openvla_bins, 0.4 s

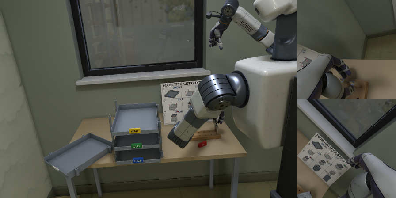R 377 -297 1263, 8 93 36, -20 -34 92, 96, tips 15 -12 123, 21 106 124, 4 106 125, -13 107 122, -28 104 102. L 421 146 1368, 11 91 39, -75 33 -57, 23, tips 15 -28 124, 23 -66 125, 6 -66 125, -10 -41 66, -21 -39 60. Base. Camera 761, -8 -93 -36

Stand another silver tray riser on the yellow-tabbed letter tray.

128 128 128 128 128 128 255 128 128 128 128 128 128 128 128 128 128 128 128 128 128 128 128 146 136 128 128 128 42 128 125 128 128 131 128 128 132 128 128 128 128 128 128 128 128 128 128
